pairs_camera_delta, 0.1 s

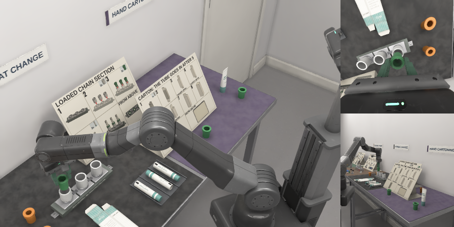R -389 234 1452, -1 74 67, -79 41 -46, 40. Base. Camera 1307, 2 -74 -67

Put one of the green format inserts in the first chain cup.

position x=+0 y=+3 z=+0 rotation rx=-0.1 ry=+0.0 rz=+0.1 grip=-40 | base forward=+0 left=+0 turn_left=+0.0
